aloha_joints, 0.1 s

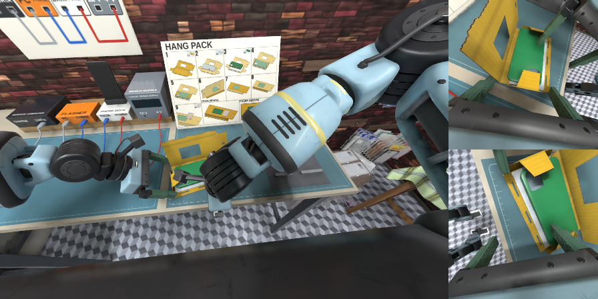R joints 134 11 -116 126 70 -62 30, 371 5 11, 27 14 -95, 96 0 27, 108. L joints 129 59 -121 126 97 -29 -20, 425 136 25, 14 -65 -75, -98 -22 1, 110. Torso joints 398. Base. Head -6 52. Camera 191 -8 436, 61 -7 -79, -11 -99 0
[2.249, 1.028, -2.117, 2.204, 1.687, -0.502, -0.357, 1.00, 2.342, 0.188, -2.028, 2.206, 1.223, -1.077, 0.532, 0.99, 0.398, 0.000, 0.000, 0.000, -0.106, 0.906]

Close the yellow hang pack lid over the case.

[2.235, 1.001, -2.118, 2.192, 1.662, -0.484, -0.330, 1.00, 2.337, 0.190, -2.030, 2.200, 1.235, -1.070, 0.521, 0.98, 0.398, 0.000, 0.000, 0.000, -0.106, 0.906]
